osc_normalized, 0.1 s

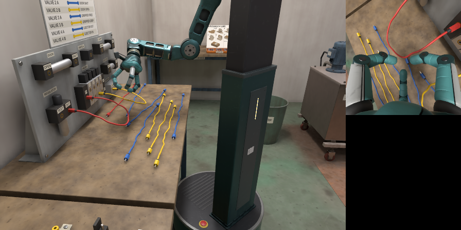R 202 422 966, -28 53 -80, 89 -17 -43, 32, tips 0 -24 136, 21 12 136, -21 12 136. Base. Camera -690 864 1290, 71 -56 -42, -62 -78 -2

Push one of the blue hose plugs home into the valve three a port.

[-0.004, -0.001, -0.029, 0.043, -0.052, 0.094, 0.56, 0.000, 0.000, 0.000, 0.000, 0.000, 0.000, 0.000, 0.000, 0.000, 0.000, 0.000, 0.000]
